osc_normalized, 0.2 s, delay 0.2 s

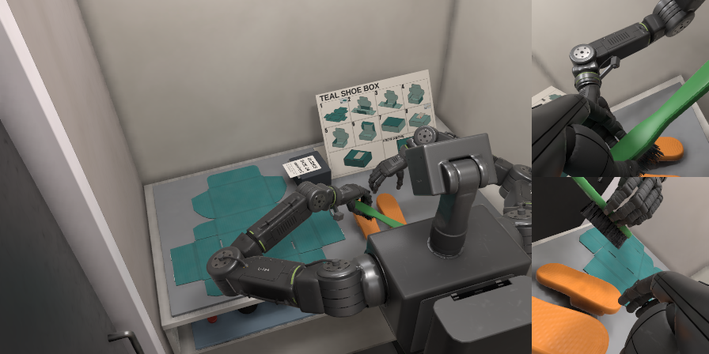R 531 -125 112, 0 16 -99, 0 99 16, 71, tips 13 -3 105, 17 81 105, 3 80 105, -11 81 103, -23 81 89. L 428 0 163, -4 -42 -91, -37 85 -38, 21, tips 12 -26 104, 16 -59 105, 3 -59 104, -10 -58 102, -23 -55 91. Base. Camera -482 440 1203, 73 -13 -67, -26 -96 -9

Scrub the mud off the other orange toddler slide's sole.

[0.027, 0.011, 0.057, 0.062, 0.076, -0.060, -0.76, 0.000, 0.000, 0.000, 0.000, 0.000, 0.000, 0.000, 0.000, 0.000, 0.000, 0.000, 0.000, 0.000, 0.000, 0.000, 0.044, 0.066, 0.028, -0.100, 0.115, 0.074, 0.85, 0.000, 0.000, 0.000, 0.000, 0.000, 0.000, 0.000, 0.000, 0.000, 0.000, 0.000, 0.000, 0.000, 0.000, 0.000, 0.000, 0.000, 0.000]
